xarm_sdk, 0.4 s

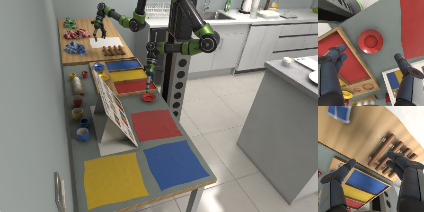R 402 -475 963, -1 0 -100, -71 -70 0, 70, tips 0 -44 146, 12 43 147, -12 43 147. L 151 253 916, 0 0 -100, 43 90 0, 113, tips 0 65 146, 12 -64 147, -12 -64 147. Base. Camera 504 1455 1685, -27 -76 -60, -96 28 8
right.set_servo_cartesian([401.6, -474.8, 963.3, 179.9, 0.4, -45.3])
right.set_gripper_position(473)
right.move_thumb(0.0, -44.1, 145.6)
right.move_index(11.5, 43.2, 146.7)
right.move_middle(-11.5, 43.2, 146.6)
left.set_servo_cartesian([150.8, 252.6, 916.4, 179.9, 0.0, 154.3])
left.set_gripper_position(759)
left.move_thumb(0.0, 65.4, 145.8)
left.move_index(11.5, -64.4, 146.6)
left.move_middle(-11.5, -64.4, 146.6)
base.move(0.0, 0.0, 0.0)

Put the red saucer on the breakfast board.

right.set_servo_cartesian([401.6, -474.8, 963.2, 179.9, 0.3, -45.3])
right.set_gripper_position(470)
right.move_thumb(0.0, -44.0, 145.6)
right.move_index(11.5, 42.7, 146.7)
right.move_middle(-11.5, 43.1, 146.6)
left.set_servo_cartesian([148.9, 252.4, 874.6, 179.9, 0.0, 144.9])
left.set_gripper_position(758)
left.move_thumb(0.0, 65.7, 145.7)
left.move_index(11.5, -64.5, 146.5)
left.move_middle(-11.5, -64.5, 146.5)
base.move(0.1, 0.0, 0.0)
